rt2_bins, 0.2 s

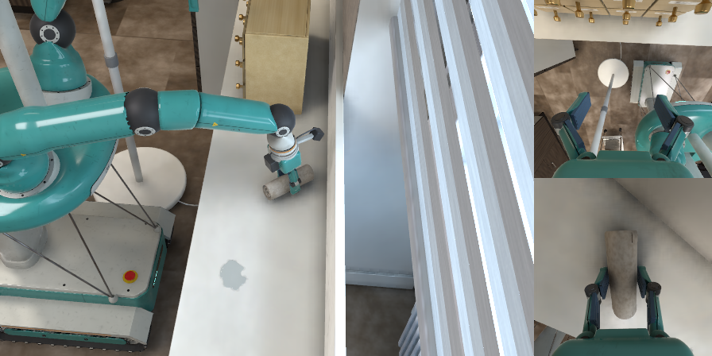R 682 -58 27, 14 10 -99, 61 -80 0, 44. L 401 365 250, 0 0 -100, 0 -100 0, 96. Camera 675 -966 1115, -3 64 -77, 100 8 2

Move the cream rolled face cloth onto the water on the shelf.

0 128 128 128 128 128 128 171 128 128 128 128 128 128 0
